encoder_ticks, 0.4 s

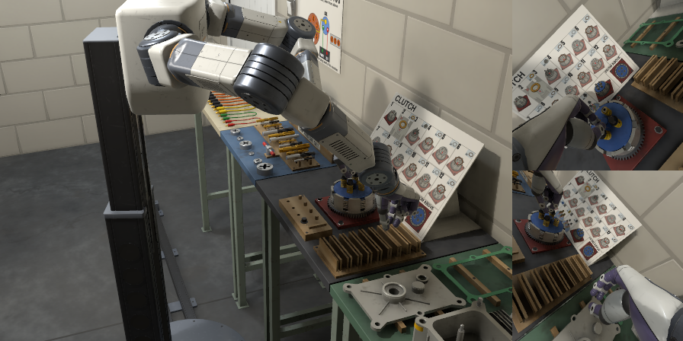R joints 103 51 -145 90 -38 13 130, 567 -297 1021, 0 0 -100, 71 70 0, 10, tips 15 34 124, 23 59 125, 6 59 126, -10 40 66, -21 39 59. L joints 73 21 -110 102 30 -75 106, 509 25 978, -2 -1 -100, -100 -9 2, 0, tips 23 -49 119, 17 -53 123, 7 -44 66, -9 -40 58, -21 -40 53. Torso joints 898. Base. Camera 291 -1412 1746, -2 89 -46, 100 1 -2
3225,2628,400,3074,1610,2197,3521,10,15,34,124,23,59,125,6,59,126,-10,40,66,-21,39,59,2877,2284,797,3207,2389,1196,3249,0,23,-49,119,17,-53,123,7,-44,66,-9,-40,58,-21,-40,53,898,0,0,2048

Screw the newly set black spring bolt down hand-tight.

3230,2626,395,3078,1610,2195,3525,10,16,35,124,23,59,125,6,59,126,-10,40,66,-21,39,59,2899,2327,769,3228,2371,1327,3125,0,15,-43,124,16,-60,125,6,-43,75,-9,-40,66,-21,-39,60,898,0,0,2048
